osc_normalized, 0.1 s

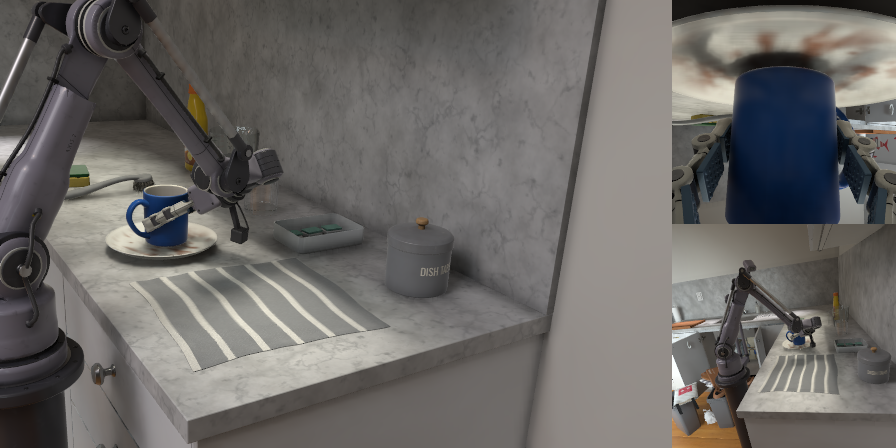R 313 285 59, -46 72 -53, -84 -54 0, 77. Camera -125 -877 452, 55 78 -30, 83 -56 6

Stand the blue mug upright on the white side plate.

[-0.001, 0.001, -0.011, 0.000, 0.000, 0.000, -0.96]
